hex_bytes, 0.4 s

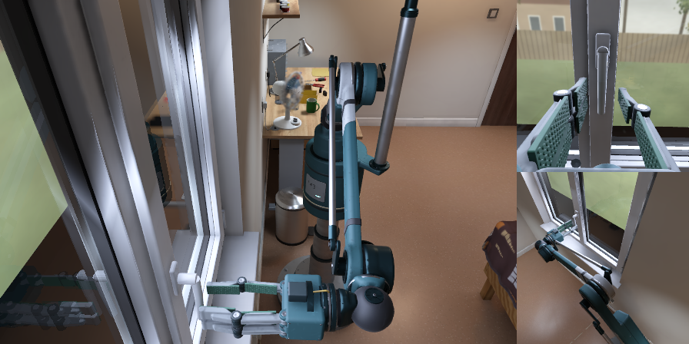R -98 637 460, -100 0 6, 6 0 100, 56. Camera 2032, -1 57 82, 100 2 0

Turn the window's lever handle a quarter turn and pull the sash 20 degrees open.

7FE7F695C800800800B41
